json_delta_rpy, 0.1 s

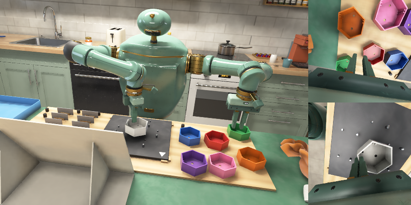R 480 -23 69, 0 1 -100, 86 51 0, 2. L 513 398 117, -1 0 -100, 1 -100 0, 18. Base. Camera 1271 144 531, -90 -9 -42, -13 99 6

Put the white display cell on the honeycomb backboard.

{"right": {"position": {"x": -0.1, "y": 0.5, "z": -5.1}, "grip": 0.00}}
